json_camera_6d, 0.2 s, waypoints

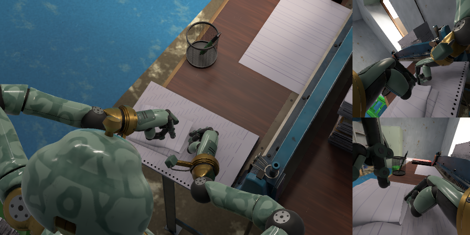R 42 41 1391, -41 -19 89, 66 -74 14, 0, tips 18 37 68, 15 36 103, 5 36 62. L -12 40 1314, 42 46 78, -82 56 11, 0, tips 18 -37 68, 14 -41 105, 5 -37 63. Camera 1309, -1 -42 -91
{"right": {"position": [0.042, 0.041, 1.391], "rotation": [-0.635, -0.646, -0.424, 0.657, -0.740, 0.144], "gripper": 0.000, "thumb": [0.018, 0.037, 0.068], "index": [0.015, 0.036, 0.103], "middle": [0.005, 0.036, 0.062]}, "left": {"position": [-0.012, 0.040, 1.314], "rotation": [0.392, 0.685, -0.614, -0.819, 0.564, 0.107], "gripper": 0.000, "thumb": [0.018, -0.037, 0.068], "index": [0.014, -0.041, 0.105], "middle": [0.005, -0.037, 0.063]}}

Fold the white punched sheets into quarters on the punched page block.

{"right": {"position": [0.053, 0.042, 1.396], "rotation": [-0.635, -0.651, -0.416, 0.659, -0.737, 0.148], "gripper": 0.000, "thumb": [0.018, 0.037, 0.067], "index": [0.013, 0.042, 0.105], "middle": [0.005, 0.036, 0.062]}, "left": {"position": [-0.011, 0.040, 1.314], "rotation": [0.392, 0.685, -0.614, -0.819, 0.564, 0.106], "gripper": 0.000, "thumb": [0.018, -0.037, 0.067], "index": [0.014, -0.041, 0.105], "middle": [0.005, -0.037, 0.063]}}
